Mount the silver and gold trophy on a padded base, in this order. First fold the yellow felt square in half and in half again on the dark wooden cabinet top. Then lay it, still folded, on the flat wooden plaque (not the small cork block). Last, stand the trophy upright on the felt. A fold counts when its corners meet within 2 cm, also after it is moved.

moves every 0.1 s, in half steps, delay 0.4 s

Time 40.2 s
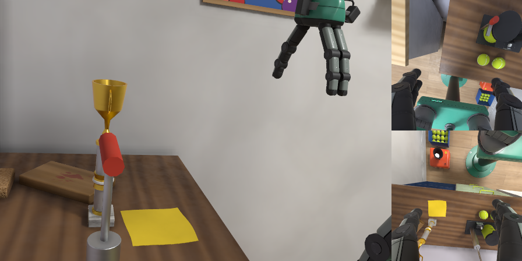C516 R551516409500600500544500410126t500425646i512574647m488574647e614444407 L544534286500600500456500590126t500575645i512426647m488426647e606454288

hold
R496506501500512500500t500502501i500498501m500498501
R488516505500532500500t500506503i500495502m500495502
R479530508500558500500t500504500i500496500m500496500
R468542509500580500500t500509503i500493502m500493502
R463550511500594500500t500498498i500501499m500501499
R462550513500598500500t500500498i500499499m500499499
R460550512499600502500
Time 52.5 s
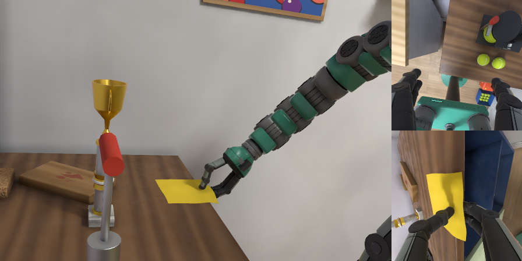C516 R522605479432570477566572522004t500488645i512508647m488510647e605506479 L544534286500600500456500590126t500575645i512426647m488426647e606454288

Rt500501500m500494500
Rt500505498i500496498m500496498
R498502499i500495499m500496498
hold
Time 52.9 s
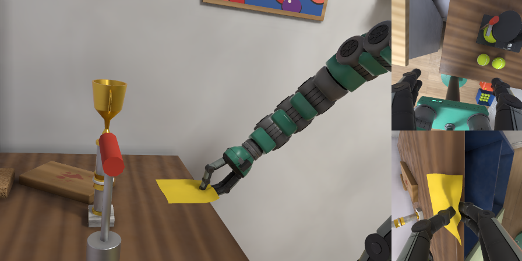C516 R522605479432569477566572522000t500490646i512503647m488506647e605506479 L544534286500600500456500590126t500575645i512426647m488426647e606454288

Ri500495498
hold
hold
R496490499502500492500
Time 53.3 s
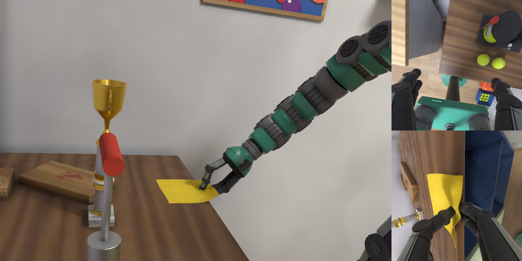C516 R522605479432569477566572522000t500490646i512503647m488504648e605506479 L544534286500600500456500590126t500575645i512426647m488426647e606454288

R492476498505500485500
R487466496508500475500
R483460494512500468500
R482466492514500464500
R480474491512502464500
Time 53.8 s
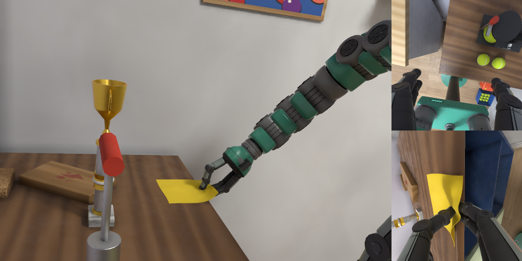C516 R522604479433571477567571523000t500490646i512503647m488504647e604505478 L544534286500600500456500590126t500575645i512426647m488426647e606454288

R477482495511502466500
R477482493511500466500
R479486493512500464500
R477488493512500464500
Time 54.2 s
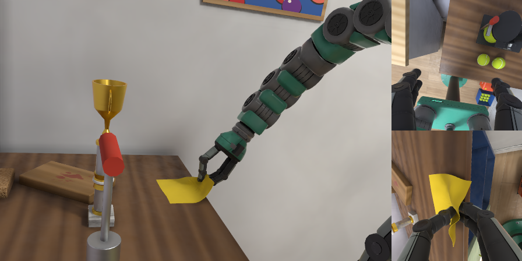C516 R520597478450585483580553527000t500491646i512503647m488504647e585490462 L544534286500600500456500590126t500575645i512426647m488426647e606454288

R477494493512500464500
R475496492511502466500
R475496492511502466500
R475496492511500466500
